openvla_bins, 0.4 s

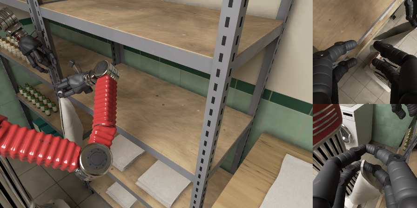R -394 -61 906, -90 23 37, 19 -57 80, 0, tips 18 -2 147, 18 7 148, -18 3 145, -18 -10 150. L -475 -169 993, 53 70 48, -1 57 -82, 27, tips 18 22 146, 18 -22 147, -18 -22 147, -18 22 147. Camera 1580, 0 -82 -58

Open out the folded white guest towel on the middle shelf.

141 124 144 127 134 130 0 128 128 128 128 128 128 128 128 128 128 128 128 128 128 128 128 128 128 56 128 128 128 128 128 128 128 128 128 128 128 128
